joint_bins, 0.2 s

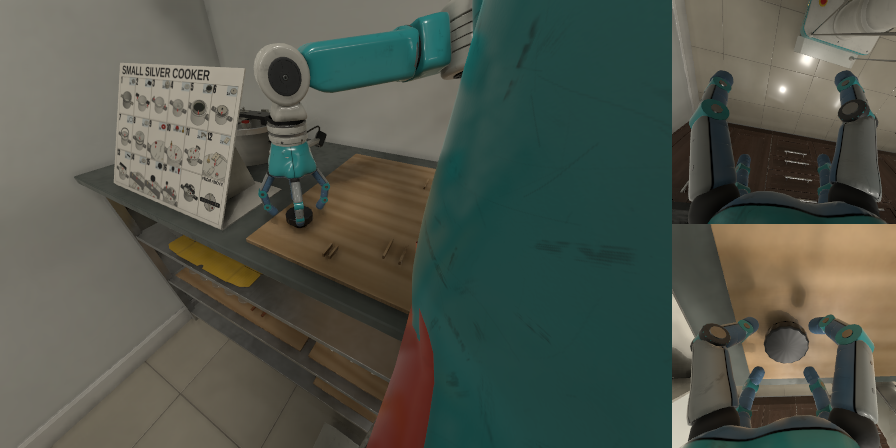R joints 31 68 -46 116 68 -83 -85, 367 -352 51, 0 0 -100, -70 72 0, 74, tips 0 -44 123, 43 0 123, 0 44 123, -43 0 123. L joints 61 81 -70 139 -98 79 -48, 301 298 149, 0 0 -100, -50 -87 0, 126, tips 0 73 123, 73 0 123, 0 -73 123, -73 0 123. Torso joints 506. Base. Head -60 38. Camera 119 -75 292, 39 -68 -62, -87 -50 0

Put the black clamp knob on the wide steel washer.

127 127 127 126 126 130 127 151 128 128 128 128 128 128 128 128 128 128 128 128 128 128 128 128 128 128 128 255 128 128 128 128 128 128 128 128 128 128 128 128 128 128 128 128 128 128
